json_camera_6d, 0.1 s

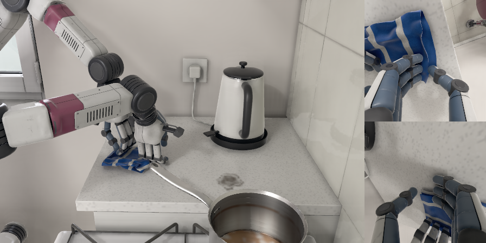R -62 78 981, 18 61 77, -33 78 -53, 30, tips 0 -24 145, 23 23 146, 0 23 146, -23 21 146. L -182 72 1013, 9 92 37, -87 -11 49, 9, tips 0 14 145, 23 -14 146, 0 -13 146, -23 -13 147. Camera 1416, 0 -91 -41
{"right": {"position": [-0.062, 0.078, 0.981], "rotation": [0.926, 0.158, -0.343, -0.330, 0.780, -0.531], "gripper": 0.030, "thumb": [0.000, -0.024, 0.145], "index": [0.023, 0.023, 0.146], "middle": [0.000, 0.023, 0.146], "ring": [-0.023, 0.021, 0.146]}, "left": {"position": [-0.182, 0.072, 1.013], "rotation": [-0.492, 0.366, -0.790, -0.866, -0.113, 0.487], "gripper": 0.009, "thumb": [0.000, 0.014, 0.145], "index": [0.023, -0.014, 0.146], "middle": [0.000, -0.013, 0.146], "ring": [-0.023, -0.013, 0.147]}}

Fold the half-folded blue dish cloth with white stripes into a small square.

{"right": {"position": [-0.060, 0.080, 0.981], "rotation": [0.926, 0.156, -0.344, -0.329, 0.780, -0.532], "gripper": 0.030, "thumb": [0.000, -0.025, 0.144], "index": [0.023, 0.023, 0.147], "middle": [0.000, 0.023, 0.146], "ring": [-0.023, 0.025, 0.147]}, "left": {"position": [-0.182, 0.077, 1.016], "rotation": [-0.493, 0.365, -0.790, -0.866, -0.114, 0.488], "gripper": 0.018, "thumb": [0.000, 0.023, 0.146], "index": [0.023, -0.015, 0.146], "middle": [0.000, -0.015, 0.146], "ring": [-0.023, -0.015, 0.147]}}
